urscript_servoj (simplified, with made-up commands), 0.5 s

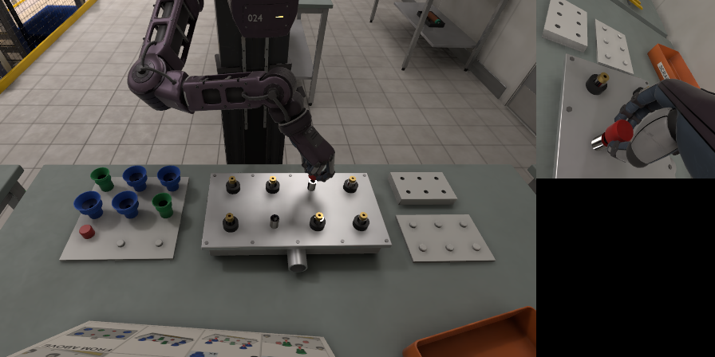R joints 57 25 -67 102 48 -68 24, 498 37 115, -1 0 -100, 70 72 0, 18, tips 13 25 104, 20 56 105, 5 55 104, -8 36 47, -18 35 42. Torso joints 741. Base. Camera 914 -160 583, -65 15 -74, 19 98 3
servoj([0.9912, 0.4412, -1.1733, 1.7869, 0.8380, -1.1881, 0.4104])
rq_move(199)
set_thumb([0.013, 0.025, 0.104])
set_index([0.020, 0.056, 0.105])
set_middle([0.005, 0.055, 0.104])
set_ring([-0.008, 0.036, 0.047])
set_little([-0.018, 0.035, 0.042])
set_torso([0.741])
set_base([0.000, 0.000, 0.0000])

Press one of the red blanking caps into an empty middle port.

servoj([0.9550, 0.4544, -1.1708, 1.7806, 0.8195, -1.1331, 0.3987])
rq_move(248)
set_thumb([0.013, 0.032, 0.102])
set_index([0.020, 0.051, 0.103])
set_middle([0.005, 0.052, 0.104])
set_ring([-0.009, 0.036, 0.047])
set_base([0.000, 0.000, -0.0001])
